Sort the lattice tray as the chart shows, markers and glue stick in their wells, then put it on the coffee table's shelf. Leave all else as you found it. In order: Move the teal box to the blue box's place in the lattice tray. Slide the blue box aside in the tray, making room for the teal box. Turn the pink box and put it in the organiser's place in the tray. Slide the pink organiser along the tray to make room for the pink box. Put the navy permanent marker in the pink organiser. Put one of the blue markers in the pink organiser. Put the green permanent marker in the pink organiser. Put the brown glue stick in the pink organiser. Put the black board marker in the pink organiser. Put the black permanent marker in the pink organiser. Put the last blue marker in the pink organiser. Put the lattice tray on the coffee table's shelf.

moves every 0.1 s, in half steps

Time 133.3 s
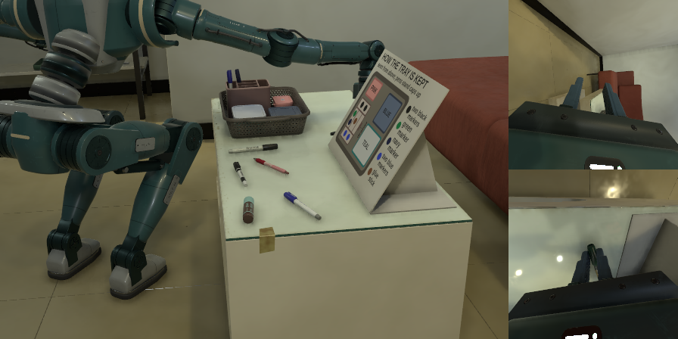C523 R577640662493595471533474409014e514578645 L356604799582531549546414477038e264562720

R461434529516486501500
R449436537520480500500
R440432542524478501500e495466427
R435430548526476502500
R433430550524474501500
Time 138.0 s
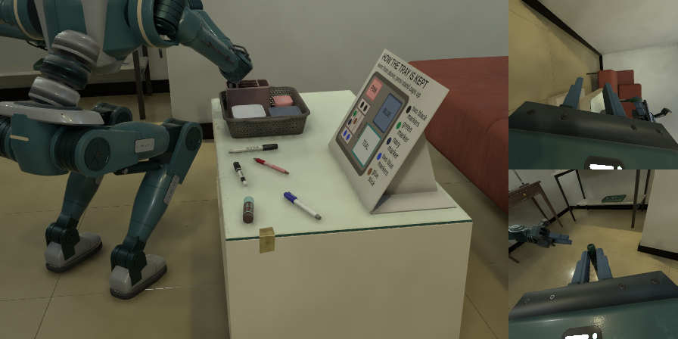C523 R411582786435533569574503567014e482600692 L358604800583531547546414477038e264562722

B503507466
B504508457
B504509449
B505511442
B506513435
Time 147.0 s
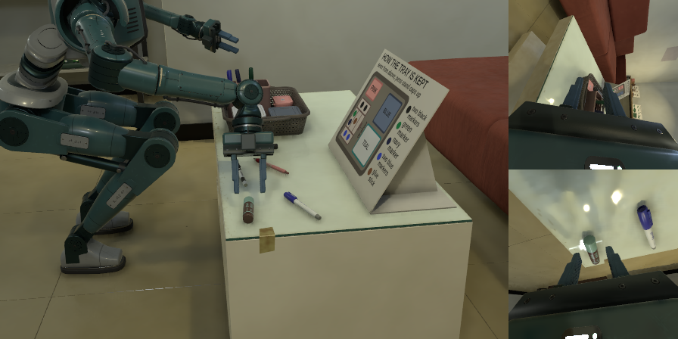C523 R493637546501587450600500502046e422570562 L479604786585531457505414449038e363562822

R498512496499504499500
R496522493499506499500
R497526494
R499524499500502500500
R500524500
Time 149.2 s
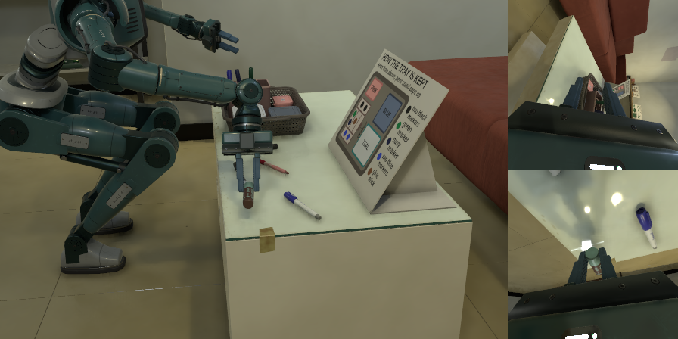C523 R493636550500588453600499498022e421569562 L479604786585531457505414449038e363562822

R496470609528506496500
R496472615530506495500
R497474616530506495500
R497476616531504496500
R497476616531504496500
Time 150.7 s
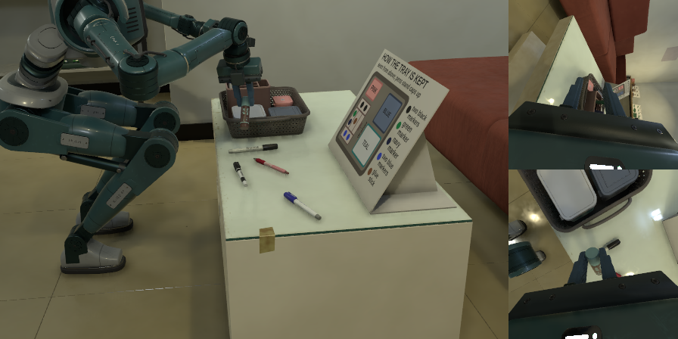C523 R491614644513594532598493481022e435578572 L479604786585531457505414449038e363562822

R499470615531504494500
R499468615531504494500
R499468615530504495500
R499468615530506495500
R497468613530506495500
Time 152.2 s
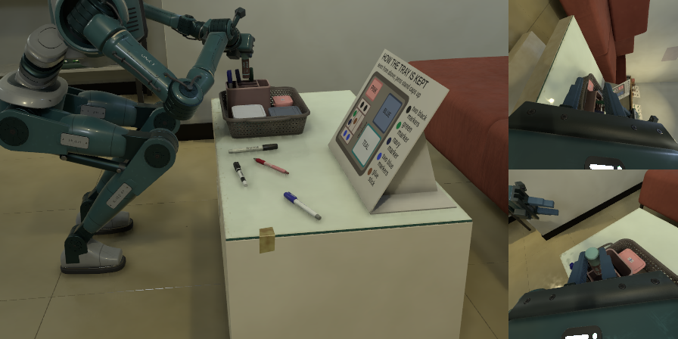C523 R490598721528550582595500467022e451602613 L479604786585531457505414449038e363562822

hold
hold
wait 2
R504512498
R506524500
R504534501501500501500
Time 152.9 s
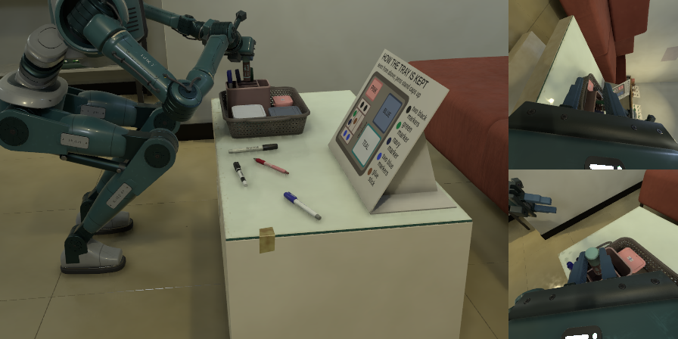C523 R491601721528550582595500468022e450603612 L479604786585531457505414449038e363562822

R503536500
R500544500
R500550500
R500548500
R500542500
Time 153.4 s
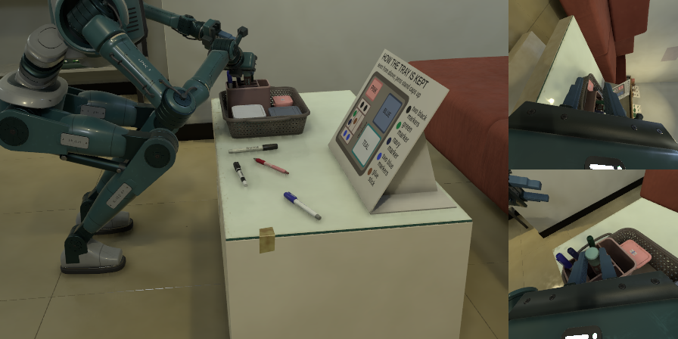C523 R491612721528550582595500468022e446607611 L479604786585531457505414449038e363562822

R500534500
R500526500
R500514500
R500504500500502500515
hold
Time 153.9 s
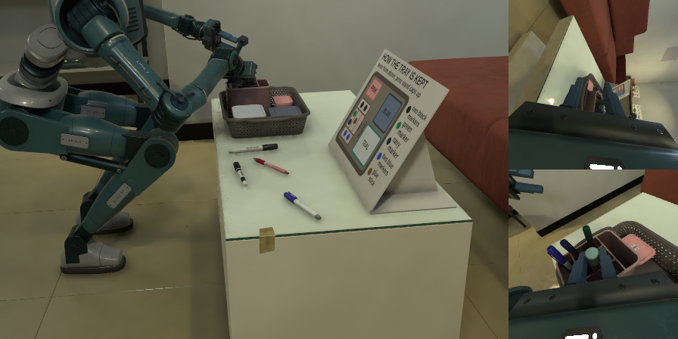C523 R492619721529550582594500467027e444609611 L479604786585531457505414449038e363562822

R499500501500500500500
hold
R498496496e505494491
R494480480
R491464461499502501500
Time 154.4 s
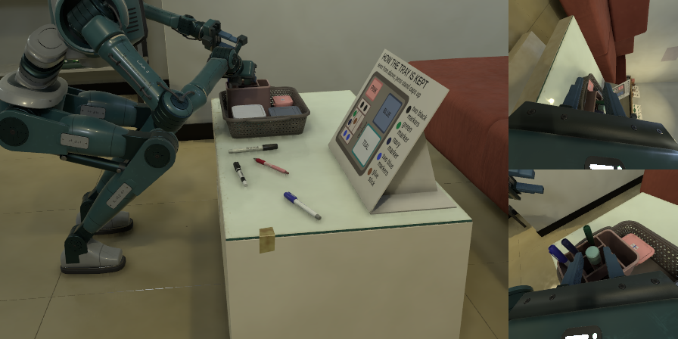C523 R491618721529550582594500467037e444608609 L479604786585531457505414449038e363562822

R496464438494506506500
R505474422489512514500
R516486416485518519500
R521494415481520520500
R522500413481520523500
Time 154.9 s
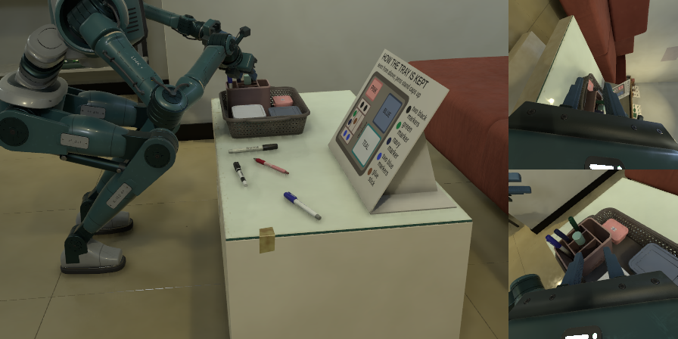C523 R492611702531560574590506457037e444601596 L479604786585531457505414449038e363562822

R523498415481520523500
R522500416478522523500
R521502420478522523500
R519504425481522523500
R517506427481520523500
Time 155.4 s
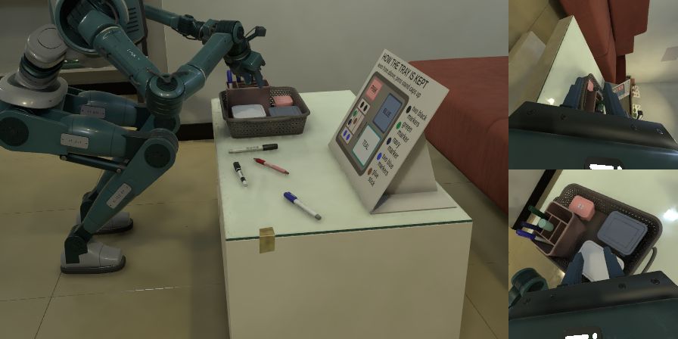C523 R498611677528580553575516436037e445592588 L479604786585531457505414449038e363562822

R515508432479520522500
R514508436479522522500
R511510439479522522500
R511512442481522523500
R510516446481520523500
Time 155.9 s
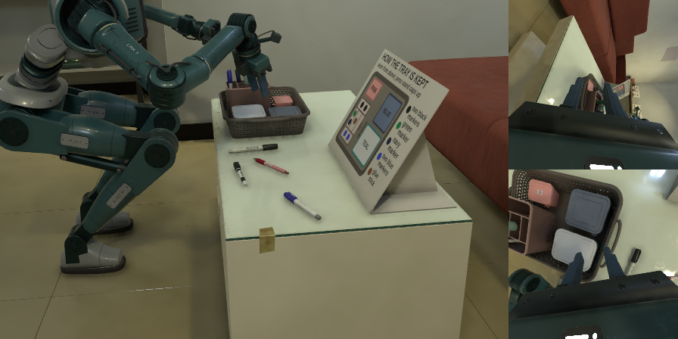C523 R501613660519593533557517420037e447587586 L479604786585531457505414449038e363562822

R510520449479520522500
R510524452479522522500
R510528452479522522500
R509534453481520523500
R509538456481520523500
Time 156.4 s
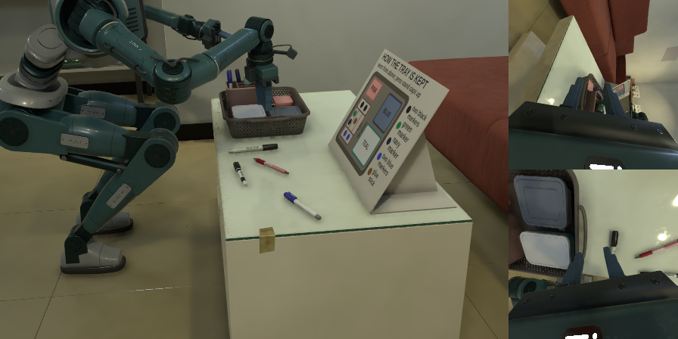C523 R504619648504599515539512409037e450584589 L479604786585531457505414449038e363562822

R510542460479522522500
R509544462481522520500
R506550467482518519500
R506554470485516516500
R504552482492510509500
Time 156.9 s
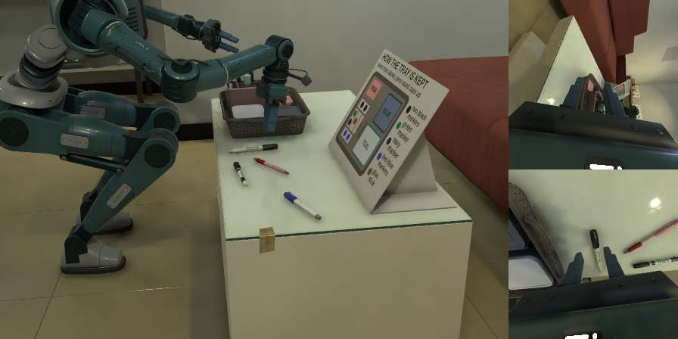C523 R506633637484599498518501402037e454586594 L479604786585531457505414449038e363562822

R501546493497504503500
R500528500
hold
hold
hold
hold
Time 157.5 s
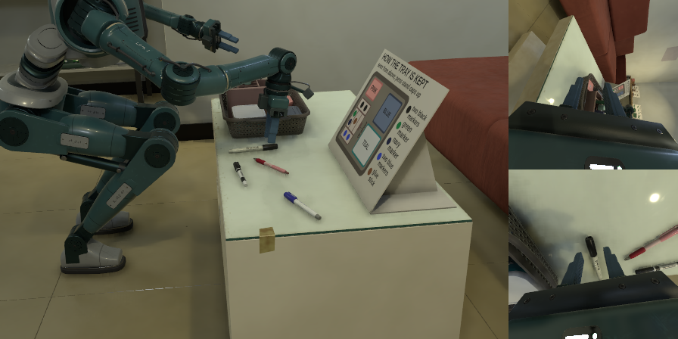C523 R506639636483599497516500401037e453587595 L479604786585531457505414449038e363562822

R503510503
R506522506
R504526504
R501522501
R500522500
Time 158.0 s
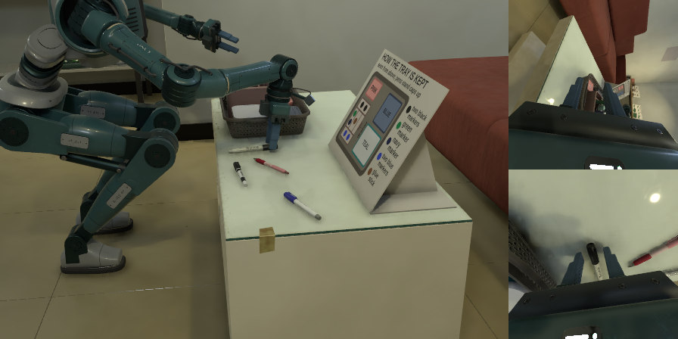C523 R507644636483598497516500401037e453589597 L479604786585531457505414449038e363562822

R500520500
R500512500
hold
R500502500499498501472
hold
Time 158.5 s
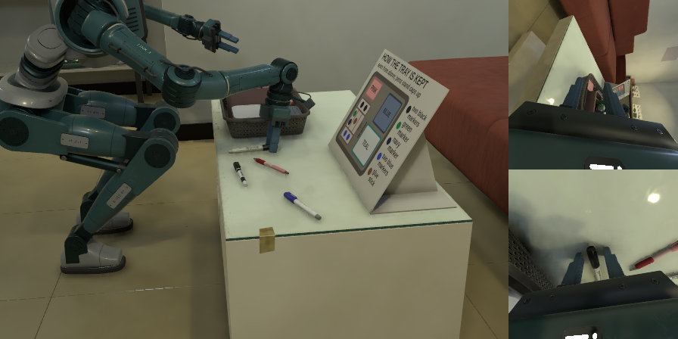C523 R507646637483598497517500401033e453590598 L479604786585531457505414449038e363562822

R500502500500500500500
hold
hold
hold
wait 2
R499496499
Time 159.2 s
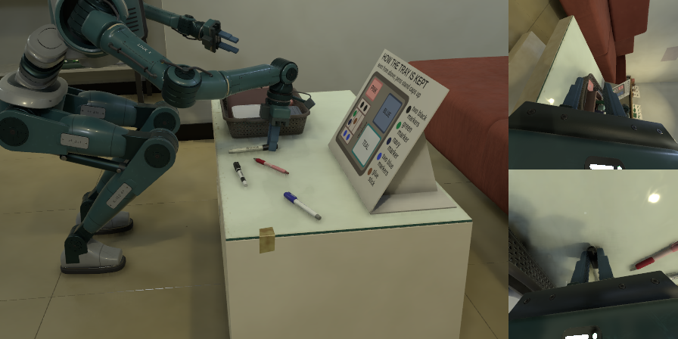C523 R507646636483598497516500401016e453590598 L479604786585531457505414449038e363562822

R500470500
R502440507504496498500
R505428527514488494500
R505430544521480490500
R504436551525476488500
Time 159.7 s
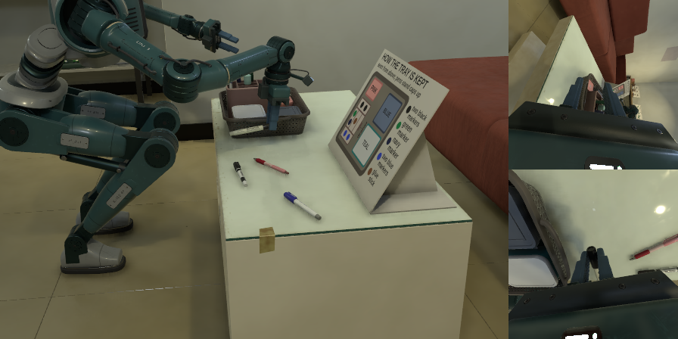C523 R508631643488599506527509404016e454586595 L479604786585531457505414449038e363562822

R504440554525474488500
R506442555527474489500
R504442556527474489500
R504444554528476488500
R503448555527474487500
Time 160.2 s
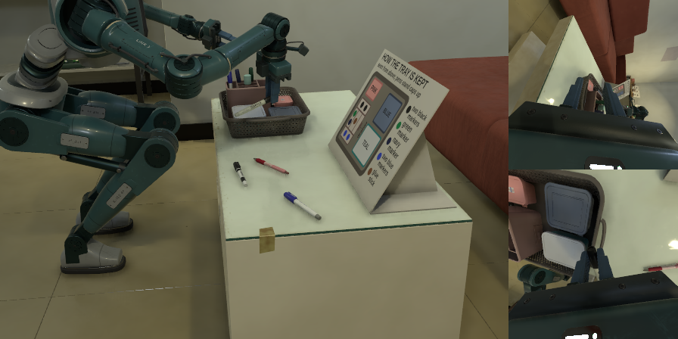C523 R509617656495596526548525416016e456584596 L479604786585531457505414449038e363562822

R501452554525474488500
R500454555525474488500
R500456555528476488500
R500460555528476488500
R498464554525474488500
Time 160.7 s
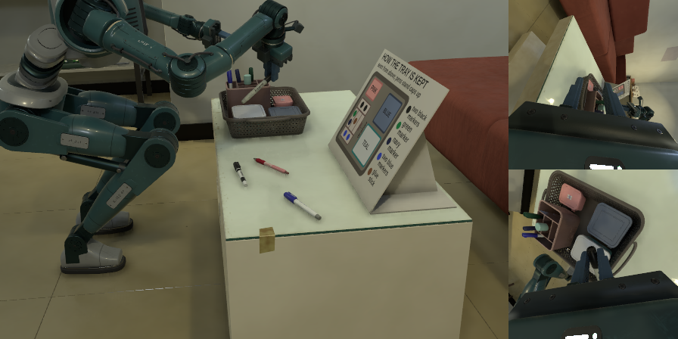C523 R509603673497587550572536441016e458584599 L479604786585531457505414449038e363562822

R497466555525474488500
R497470555528476488500e505516527
R496474557528476488500
R496476557525474488500
R497476555525474488500
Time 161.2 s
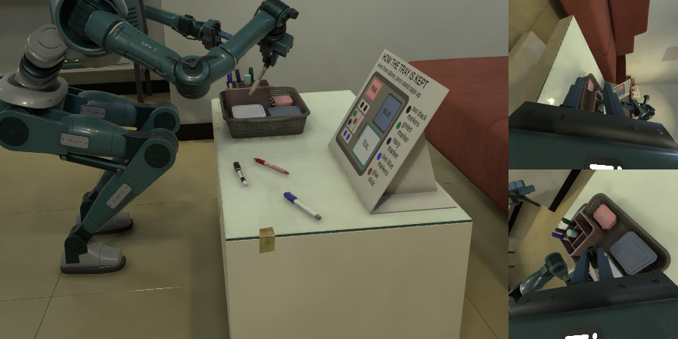C523 R508596688492573568587538469016e459587606 L479604786585531457505414449038e363562822

R496476557528476488500
R493476557528476488500
R492476558527474487500
R492478558525474488500
R493478560525476488500
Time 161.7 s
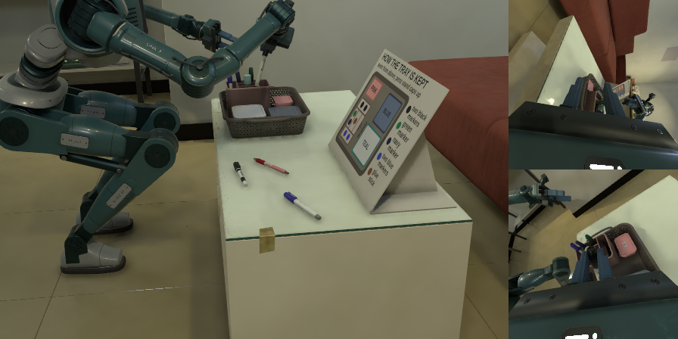C523 R506590704482556581595531500016e462589617 L479604786585531457505414449038e363562822

R492480561525476488500
R490480562527476487500
R489480564528474488500
R489480567525474488500
R488480568525476488500
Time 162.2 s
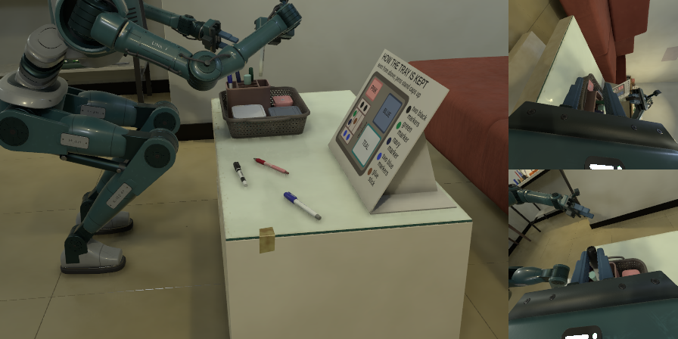C523 R504584721467539586594516529016e464589631 L479604786585531457505414449038e363562822

R487484565525476488500
R492494558524478490500
R494514541515486493500
R496532521507494496500
R499526507504498498500
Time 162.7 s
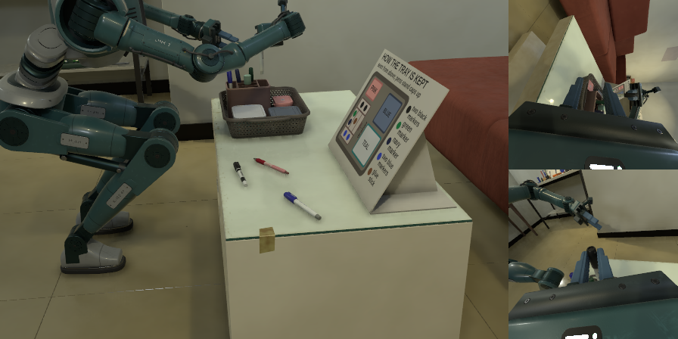C523 R502587732457529586590504543016e464587645 L479604786585531457505414449038e363562822

hold
hold
hold
hold
R501516496
R501532493499500499500
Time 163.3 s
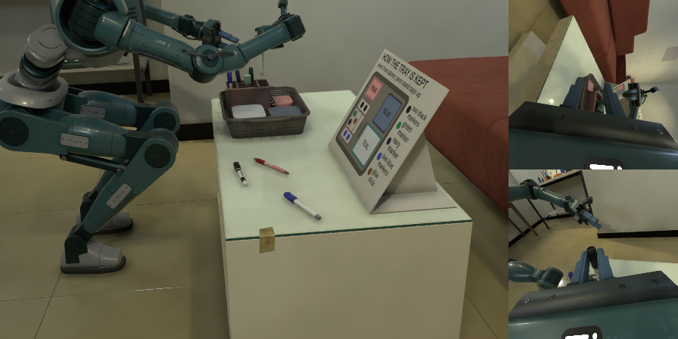C523 R502588732457528586590504543016e463588645 L479604786585531457505414449038e363562822

R501544493
R501548496
R501562496
R500568497
R501570496
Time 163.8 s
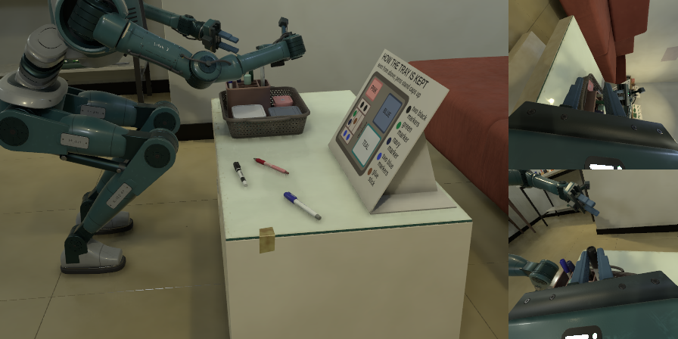C523 R502603731457529586590504544016e461592645 L479604786585531457505414449038e363562822

R501564496
R500548497
R499532499
R500516500
R500506500500500500515
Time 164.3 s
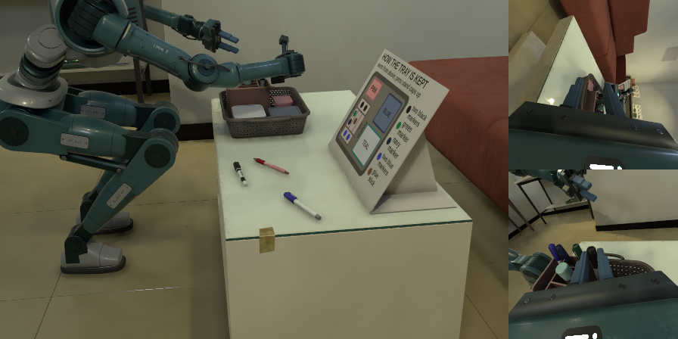C523 R502615730457529586590504543016e460593646 L479604786585531457505414449038e363562822

R500500500500500500514
hold
hold
R501496496
R511484477
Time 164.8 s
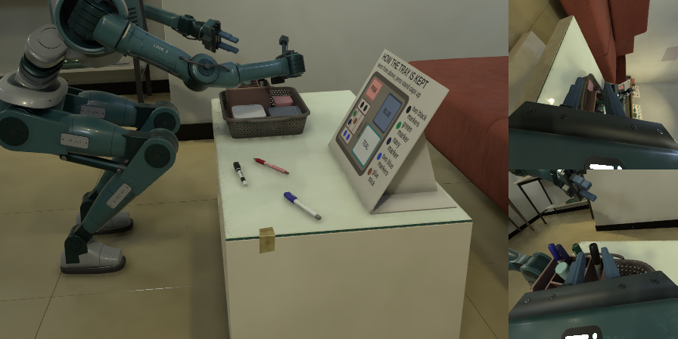C523 R502615730457529586590504543030e460593646 L479604786585531457505414449038e363562822

R519474454497500500506
R512480432487502496500e503510448
R501498415477502492500
R491514408470502488500
R485520408466502487500
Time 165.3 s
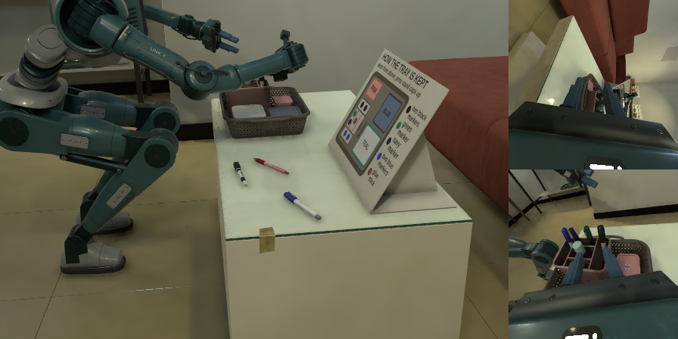C523 R504612711461544581591505541036e460596630 L479604786585531457505414449038e363562822

R482522408466502487500
R482522408466502487500
R482522406464502488500
R484520407464502488500
R485520406466502487500e480492437
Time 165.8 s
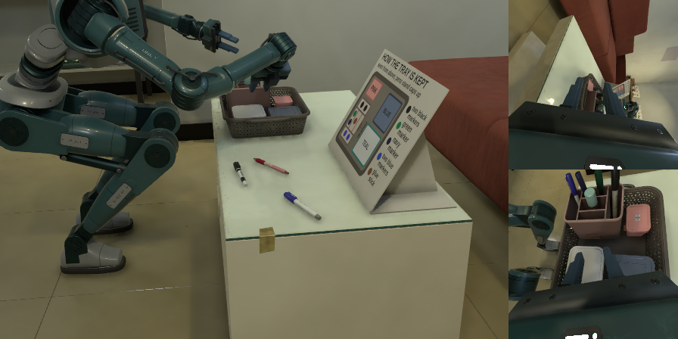C523 R499618686470572562593507536036e456595609 L479604786585531457505414449038e363562822

R484520407466502487500
R485520406464504488500
R484520404464504488500
R484518404466502487500
R484518404466502487500
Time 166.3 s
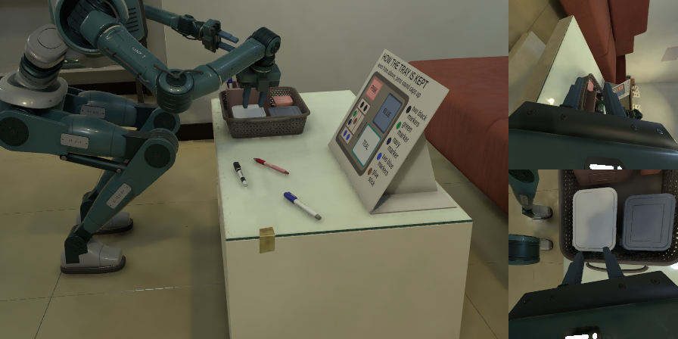C523 R494623660482591536595506531036e449591593 L479604786585531457505414449038e363562822

R485516406464502488500
R485516406464502488500
R486514404466502487500
R485516403466504487500
R484514404464504488500
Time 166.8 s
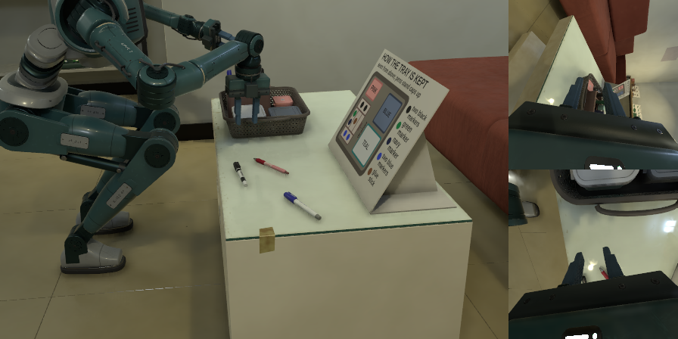C523 R491627637493599508596504527036e441585579 L479604786585531457505414449038e363562822

R484514404464502488500
R485512403466502487500
R485514406466504487500
R485518414469504489500
R487526427473502491500
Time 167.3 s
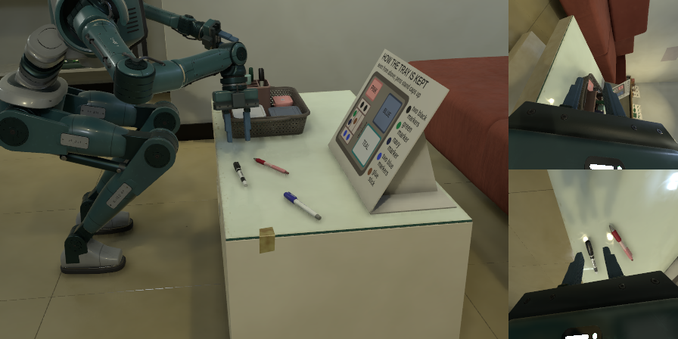C523 R486631609505596474597501523036e431578569 L479604786585531457505414449038e363562822

R492536454484502493500
R495542482494500497500
R500530497497500500500
hold
hold
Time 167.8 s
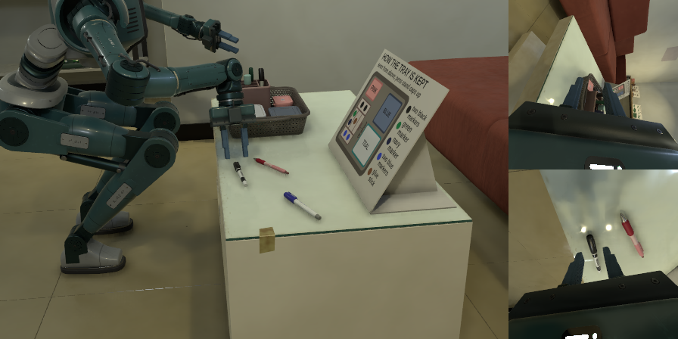C523 R485639603508594466598500522036e428579568 L479604786585531457505414449038e363562822

hold
hold
R500510503503502500500
R500522506503504500500
R499526504
R499524501500502500500
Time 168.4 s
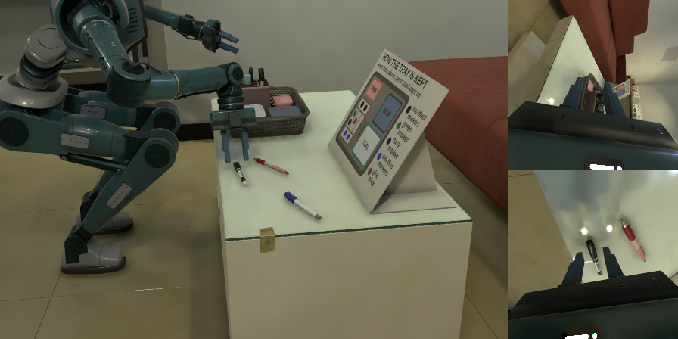C523 R485642603507594467598500520036e429581569 L479604786585531457505414449038e363562822

R499522501
R500520500
hold
R500504500
R500502500500500500472
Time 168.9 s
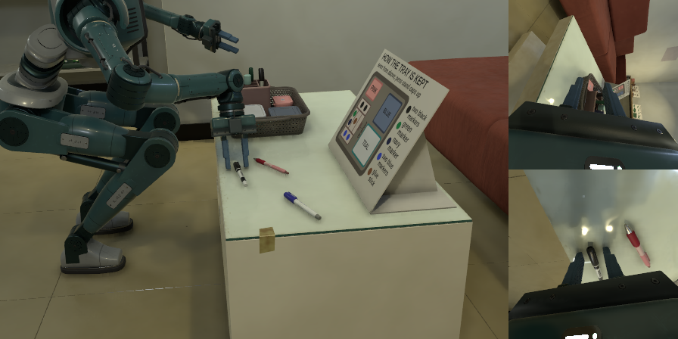C523 R485646603507594467598500520036e428582569 L479604786585531457505414449038e363562822

hold
hold
hold
hold
hold
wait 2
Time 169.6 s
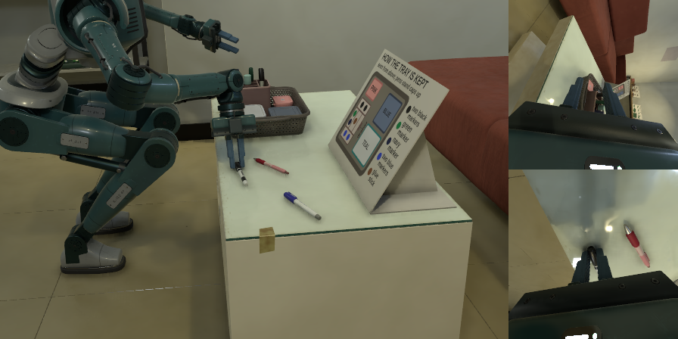C523 R485646603507594467598500520014e428582569 L479604786585531457505414449038e363562822

R499496501
R500470503501500501500
R503440508506500500500
R507430537516504498500
R510436568528508499500
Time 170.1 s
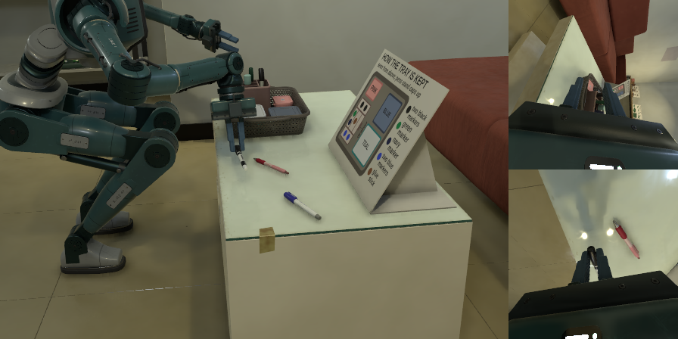C523 R485634609507596475598497518014e429579569 L479604786585531457505414449038e363562822

R513440582535510501500
R513444585537510499500
R513446585537510499500
R513446587537510499500e522516521
R515446586538510498500
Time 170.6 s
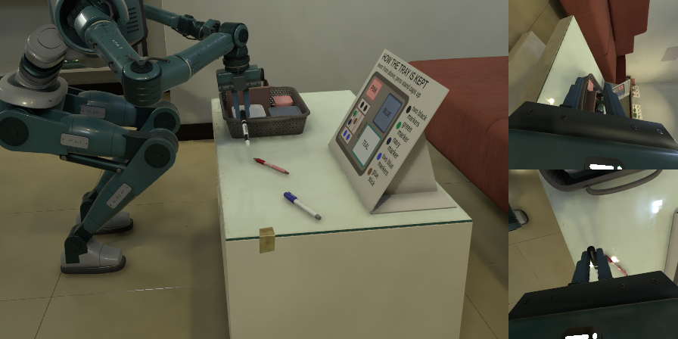C523 R489620630507600505599492508014e435581573 L479604786585531457505414449038e363562822

R513450585538510498500
R515450586537510499500
R515452586538510500500
R515452586538510498500
R515454586538510498500
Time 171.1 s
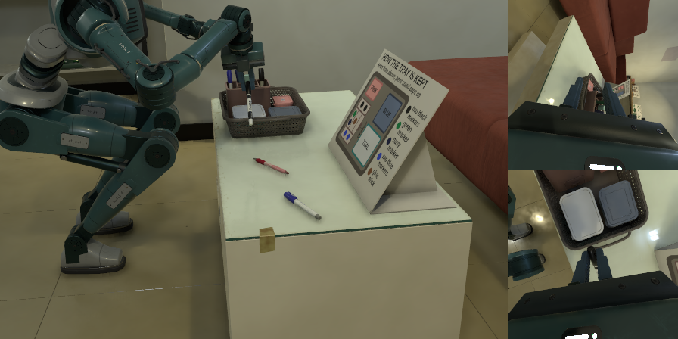C523 R493606656511591541599490494014e441585580 L479604786585531457505414449038e363562822

R513456585538510498500
R515456583538510498500
R515458583537510499500
R515460583537510499500
R516462582538510498500
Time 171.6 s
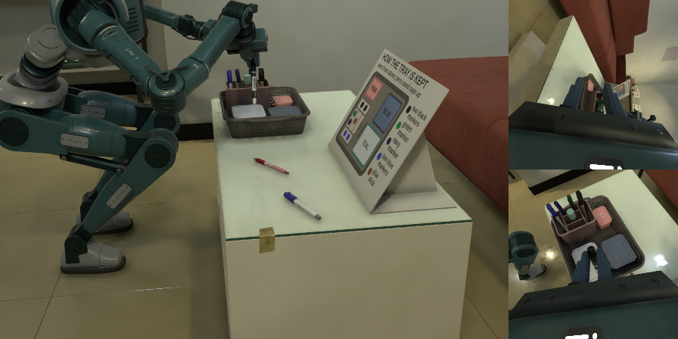C523 R497594678517571568598493482014e446591589 L479604786585531457505414449038e363562822

R516464582538510498500
R516466582538510498500
R516466582538510498500
R515466580538510498500
R515468580538510498500
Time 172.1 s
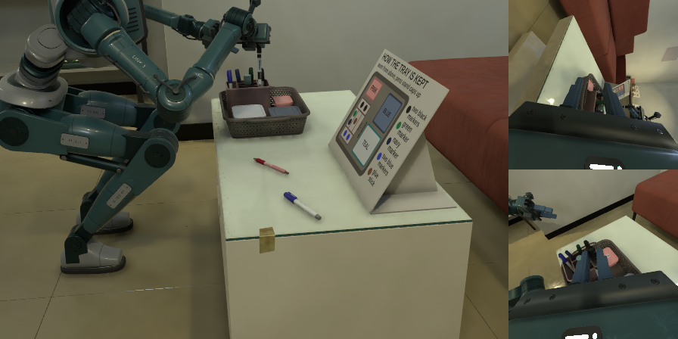C523 R502585700526543587596499472014e448600601 L479604786585531457505414449038e363562822

R516472576537510499500e493542562
R514480569534508499500
R508506546523506499500
R503530525511504500500
R500524508506502500500
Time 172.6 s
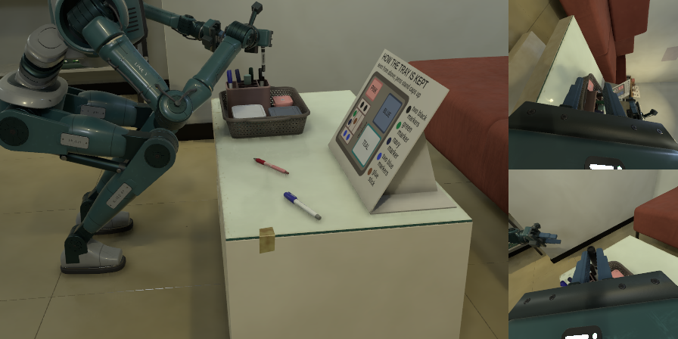C523 R504586714531524592594505467014e445609613 L479604786585531457505414449038e363562822

R501510501
hold
R500500500
hold
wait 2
R500516500
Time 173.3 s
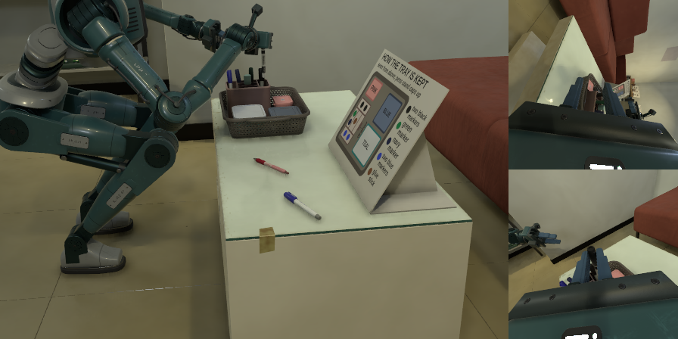C523 R505586714531523592594505467014e444610614 L479604786585531457505414449038e363562822

R500534503499500499500
R500546503
R500550503
R499562504
R500570506
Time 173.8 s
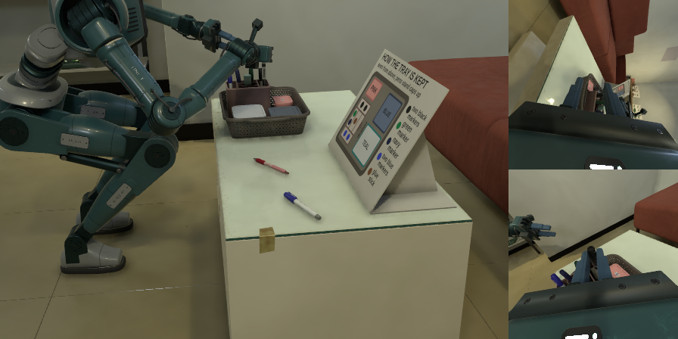C523 R504599714531524592594505467014e439613613 L479604786585531457505414449038e363562822

R500572506
R499564504
R499548504
R500534503
R500516500
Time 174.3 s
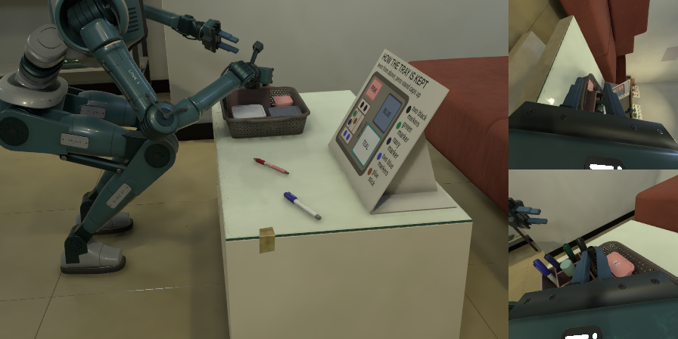C523 R504614715531524592594505467014e434617614 L479604786585531457505414449038e363562822

R500504500501500501515
hold
R500500500500500500500
hold
R498498496
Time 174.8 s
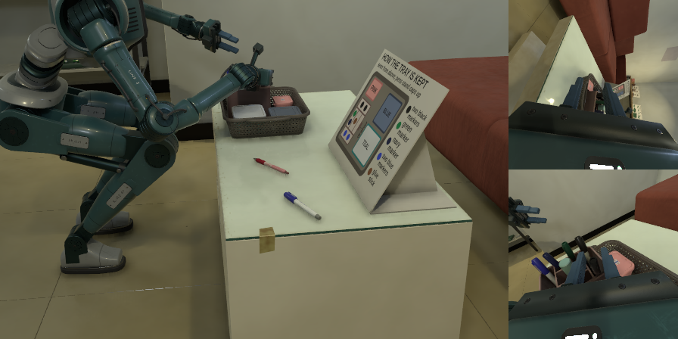C523 R504614715531524592594505467029e434617614 L479604786585531457505414449038e363562822

R492486476
R488474452499502501507
R494480431499512507500
R502494419499524510500
R509504415499530513500e454506456
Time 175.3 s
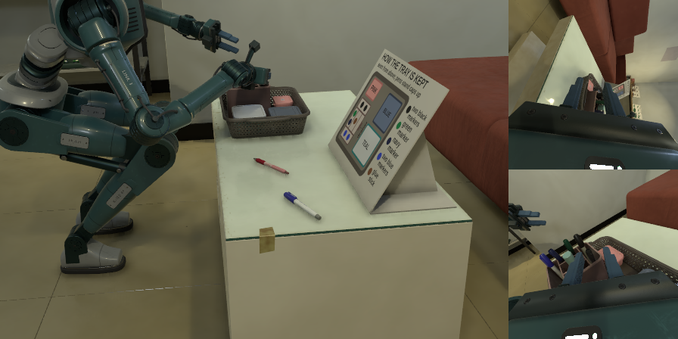C523 R503611701538526589591508459036e429616603 L479604786585531457505414449038e363562822

R514508416499532516500
R518512418498534517500
R516514416496534516500
R516514416496534516500
R516514416498534517500
